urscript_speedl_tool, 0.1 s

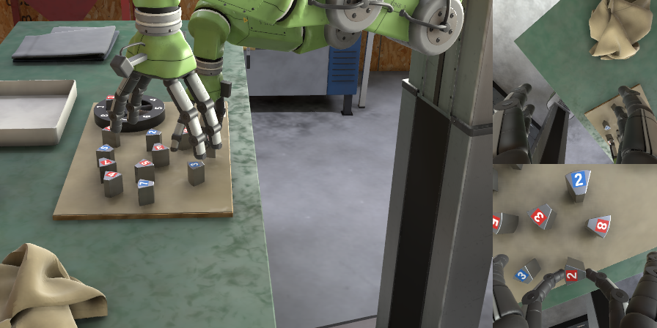R -90 669 1392, -10 99 4, 35 0 94, 126, tips 18 -98 131, 18 104 128, -18 23 147, -18 -23 147. L -112 439 921, 0 100 0, -84 0 54, 126, tips 18 74 147, 18 -74 147, -18 -74 147, -18 74 147. Base. Camera 739, 0 47 88, 100 -1 0

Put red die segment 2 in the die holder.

speedl(in_tool([0.175, 0.087, -0.100, -0.12, 0.00, 1.07]), a=5) # right
rq_move(0) # right
set_thumb([0.000, 0.000, 0.000]) # right
set_index([0.000, 0.000, 0.000]) # right
set_middle([0.000, 0.000, 0.000]) # right
set_ring([0.000, 0.000, 0.000]) # right
speedl(in_tool([0.000, 0.000, 0.000, 0.00, 0.00, 0.00]), a=5) # left
rq_move(0) # left
set_thumb([0.000, 0.000, 0.000]) # left
set_index([0.000, 0.000, 0.000]) # left
set_middle([0.000, 0.000, 0.000]) # left
set_ring([0.000, 0.000, 0.000]) # left
set_base([0.000, 0.000, 0.00])
